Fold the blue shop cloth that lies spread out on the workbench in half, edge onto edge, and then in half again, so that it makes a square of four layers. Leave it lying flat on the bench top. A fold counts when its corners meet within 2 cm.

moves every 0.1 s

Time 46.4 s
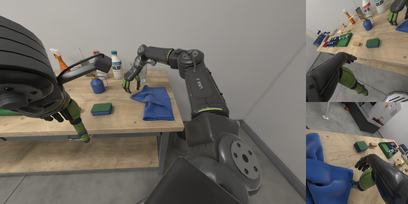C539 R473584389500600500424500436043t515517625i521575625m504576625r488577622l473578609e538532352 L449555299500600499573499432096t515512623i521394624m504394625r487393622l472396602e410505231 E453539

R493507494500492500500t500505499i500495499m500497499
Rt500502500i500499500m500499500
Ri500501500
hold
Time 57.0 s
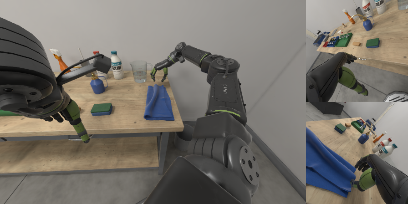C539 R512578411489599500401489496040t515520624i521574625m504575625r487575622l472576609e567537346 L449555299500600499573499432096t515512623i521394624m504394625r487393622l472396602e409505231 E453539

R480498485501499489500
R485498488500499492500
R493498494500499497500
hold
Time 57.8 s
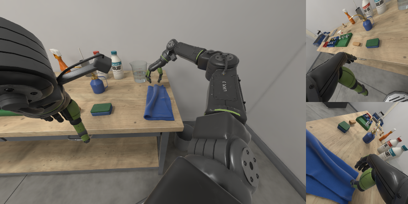C539 R506578407500600500400500495042t515517624i521573625m504573625r487574622l472576609e565533346 L449555299500600499573499432096t515512623i521394624m504394625r487393622l472396602e409505231 E453539

hold
Rt499495500
hold
hold
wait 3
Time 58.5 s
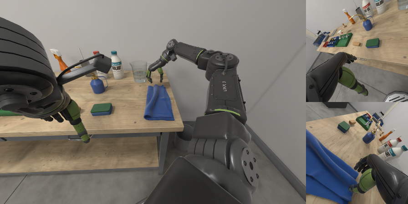C539 R506578407500600500400500495049t513503624i521567625m504568625r487568622l472576609e565533346 L449555299500600499573499432096t515512623i521394624m504394625r487393622l472396602e410505231 E453539

R499512499
R499526499
R500530499
R500525499
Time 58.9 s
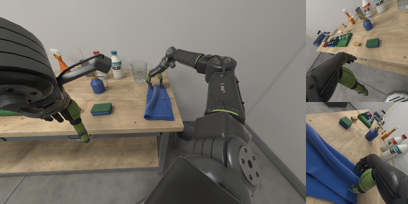C539 R506589408500600500400500495049t513503624i521567625m504568625r487568622l472576609e565536347 L449555299500600499573499432096t515512623i521394624m504394625r487393622l472396602e410505231 E453539

R500519499
R500513498
R500506498
hold
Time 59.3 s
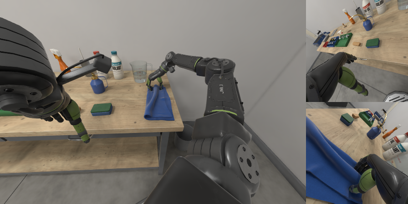C539 R506593408500600500400500495049t512503624i521567625m504567625r487568622l472576609e565538348 L449555299500600499573499432096t515512623i521394624m504394625r487393622l472396602e409505231 E453539

hold
hold
Rt498488499i500514500m500513500r500514500
Rt498486499i499519502m500517503r501519502
Rt498485498i500519501m501519503r501519501
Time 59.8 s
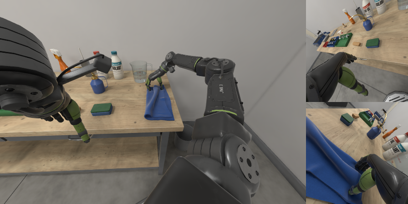C539 R506593408500600500400500495071t510493624i521579626m504578626r488583623l472576609e565538348 L449555299500600499573499432096t515512623i521394624m504394625r487393622l472396602e410505232 E453539

Ri500519500m500519502r500519499
Ri501518498m500519500r499519498
R500502498500500499500i500514498m500520499r499516498
Ri500510498m500520498r499511499
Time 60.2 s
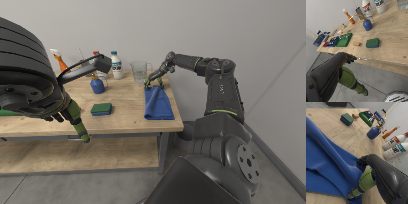C539 R506593408499600501400499495095t510488622i521598625m504598626r487604621l472576609e566538348 L449555299500600499573499432096t515512623i521394624m504394625r487393622l472396602e409505232 E453539

Ri500507499m500516498r500508499
R500501499t500499500
Ri501504499
Ri501505499
Rr500501500
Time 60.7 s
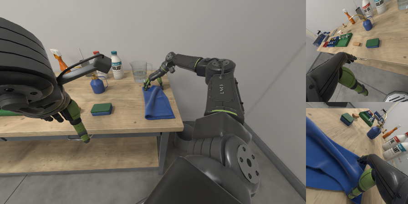C539 R506594408499600500400500495096t510487622i521606624m504609625r487611620l472576609e566538347 L449555299500600499573499432096t515512623i521394624m504394625r487393622l472396602e409505231 E453539

Ri500504499
hold
R500498499i500502499
R500490499
R500480496
